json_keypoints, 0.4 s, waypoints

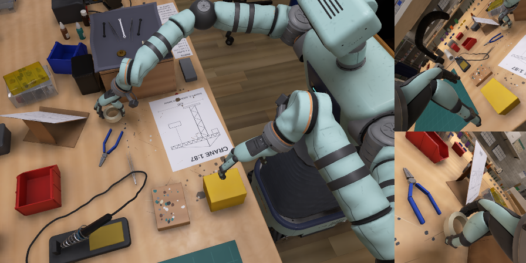R 782 -213 785, 0 0 -100, 98 -21 0, 52, tips 13 8 105, 18 72 105, 3 72 105. L 489 188 989, 0 0 -100, -100 0 0, 81, tips 13 10 103, 18 -89 104, 3 -90 105. Camera 669 472 1602, -14 -55 -83, -96 27 -1
{"right": {"points": [781.6, -213.4, 904.8, 746.7, -205.7, 784.7, 817.0, -221.0, 784.9], "thumb": [12.9, 7.7, 104.5], "index": [18.0, 72.2, 105.5], "middle": [3.1, 72.2, 104.8]}, "left": {"points": [489.7, 188.2, 1108.9, 439.1, 188.2, 989.0, 539.7, 188.2, 988.7], "thumb": [12.7, 10.3, 103.3], "index": [17.8, -89.1, 104.3], "middle": [3.4, -89.6, 105.2]}}

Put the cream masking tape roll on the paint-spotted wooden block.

{"right": {"points": [760.6, -147.3, 956.1, 732.4, -146.5, 836.1, 789.4, -147.7, 836.2], "thumb": [13.7, 24.5, 102.5], "index": [17.2, 59.8, 104.6], "middle": [3.5, 67.8, 104.1]}, "left": {"points": [488.7, 188.3, 1109.2, 438.2, 188.2, 989.3, 538.8, 188.3, 989.2]}}
